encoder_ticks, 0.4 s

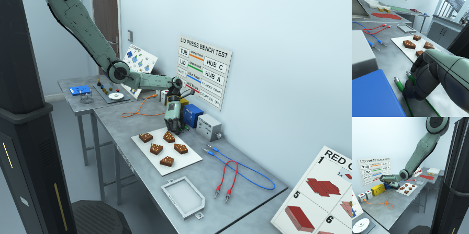R joints 27 26 51 -36 -99 156, 448 -359 -2, 4 -37 -93, -99 -11 0, 16, tips 23 31 128, 23 81 130, 8 52 90, -14 48 79. Torso joints 801. Base. Camera -461 -766 641, 79 38 -49, 48 -88 8
2353,2345,2624,1637,919,3817,16,23,31,128,23,81,130,8,52,90,-14,48,79,801,0,0,2048

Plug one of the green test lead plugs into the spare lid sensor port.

2353,2344,2624,1638,921,3819,7,22,37,129,23,73,131,8,52,90,-14,48,79,801,0,0,2048
